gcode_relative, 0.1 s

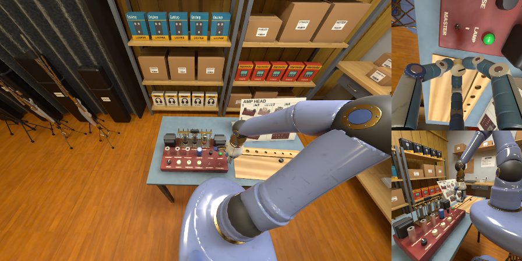R 339 -37 137, 0 -2 -100, 93 -37 1, 18, tips 0 -15 146, 16 9 146, -16 9 146. Base. Head 0 52. Camera 15 151 795, 61 0 -79, 0 -100 0

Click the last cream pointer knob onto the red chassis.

G91 G1 X-0.8 Y23.7 Z-2.9 A-0.2 B-0.3 C-6.5 S3.3
